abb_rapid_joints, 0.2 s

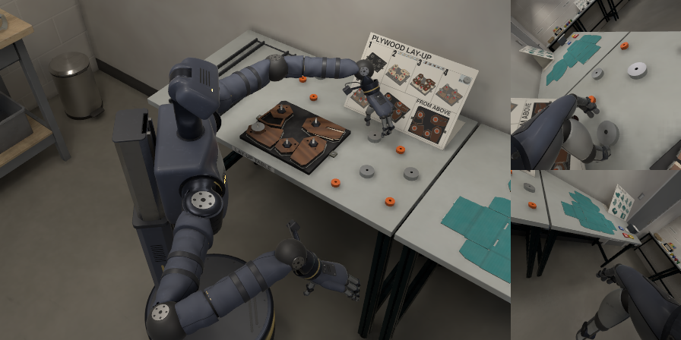R joints 82 107 -67 131 -95 66 -153, 382 -419 155, 0 0 -100, 100 0 0, 96, tips 15 -12 123, 21 106 124, 4 106 125, -13 107 122, -28 104 102. L joints 86 41 -87 53 114 -63 -49, 687 287 53, -1 0 -100, -58 81 0, 62, tips 15 -8 125, 24 -85 125, 7 -85 125, -10 -40 66, -22 -39 59. Torso joints 625. Base. Camera 182 -1124 1351, 3 69 -72, 100 -8 -4
T_ROB_R: MoveAbsJ [81.9,107.0,-67.2,130.7,-94.5,66.3,-152.8], vmax, fine, tool0;
T_ROB_R: g_MoveTo 96.0;
T_ROB_R: Set_thumb [14.9,-12.1,123.1];
T_ROB_R: Set_index [21.1,105.7,124.2];
T_ROB_R: Set_middle [4.0,106.3,125.3];
T_ROB_R: Set_ring [-12.5,106.7,121.6];
T_ROB_R: Set_little [-28.1,104.4,102.2];
T_ROB_L: MoveAbsJ [85.8,40.7,-86.5,52.6,114.3,-62.9,-49.2], vmax, fine, tool0;
T_ROB_L: g_MoveTo 62.1;
T_ROB_L: Set_thumb [15.2,-7.8,124.6];
T_ROB_L: Set_index [23.9,-84.9,125.4];
T_ROB_L: Set_middle [6.5,-85.0,125.4];
T_ROB_L: Set_ring [-10.3,-40.4,65.6];
T_ROB_L: Set_little [-21.7,-38.9,59.4];
Set_torso [624.7];
Set_base [0.0,0.0,0.0];

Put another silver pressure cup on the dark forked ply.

T_ROB_R: Set_thumb [14.9,-12.0,123.1];
T_ROB_R: Set_index [21.1,105.6,124.2];
T_ROB_R: Set_ring [-12.6,106.7,121.6];
T_ROB_L: MoveAbsJ [85.7,41.0,-86.5,53.0,114.1,-62.4,-49.3], vmax, fine, tool0;
T_ROB_L: g_MoveTo 62.0;
T_ROB_L: Set_thumb [15.2,-7.5,124.6];
T_ROB_L: Set_index [23.9,-85.0,125.4];
T_ROB_L: Set_ring [-10.4,-41.1,64.8];
T_ROB_L: Set_little [-21.5,-38.9,59.5];
Set_base [0.4,0.0,0.0];
